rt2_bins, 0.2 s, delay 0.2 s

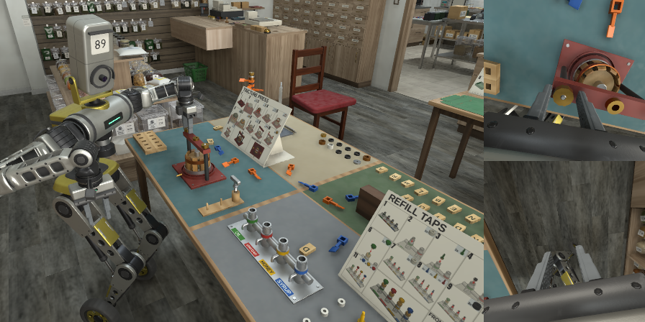R 326 -419 182, 0 0 -100, -62 -79 0, 38. L 309 245 186, 0 0 -100, 76 -64 0, 41. Base. Camera 960 -1083 817, -25 84 -48, 96 29 0

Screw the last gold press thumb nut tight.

0 128 128 128 128 128 128 166 128 128 128 128 128 208 159 128 128 128
